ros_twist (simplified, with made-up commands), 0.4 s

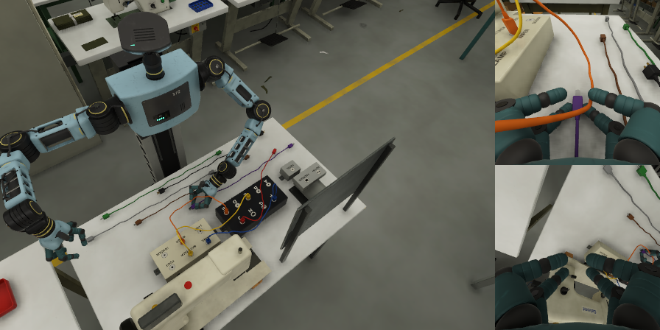R 390 -522 297, 21 15 -97, -57 82 0, 20, tips 19 -19 109, 19 18 108, -19 21 131, -19 -21 131. L 356 -80 28, 2 -87 -50, -100 -3 0, 24, tips 19 20 109, 19 -20 109, -19 -13 130, -19 14 129. Base. Camera 959 -329 1306, -41 38 -83, 61 79 6

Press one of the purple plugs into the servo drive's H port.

right_twist: {linear: {x: 0.000, y: 0.000, z: 0.000}, angular: {x: 0.00, y: 0.00, z: 0.00}}
right_gripper: {position: 0.021}
right_thumb: {thumb_x: 0.000, thumb_y: 0.000, thumb_z: 0.000}
right_index: {index_x: 0.000, index_y: 0.000, index_z: 0.000}
right_middle: {middle_x: 0.000, middle_y: 0.000, middle_z: 0.000}
right_ring: {ring_x: 0.000, ring_y: 0.000, ring_z: 0.000}
left_twist: {linear: {x: -0.034, y: 0.024, z: 0.028}, angular: {x: 0.00, y: 0.00, z: 0.00}}
left_gripper: {position: 0.023}
left_thumb: {thumb_x: 0.000, thumb_y: 0.000, thumb_z: 0.000}
left_index: {index_x: 0.000, index_y: 0.000, index_z: 0.000}
left_middle: {middle_x: 0.000, middle_y: 0.000, middle_z: 0.000}
left_ring: {ring_x: 0.000, ring_y: 0.000, ring_z: 0.000}
cmd_vel: {linear: {x: 0.000, y: 0.000}, angular: {z: 0.000}}
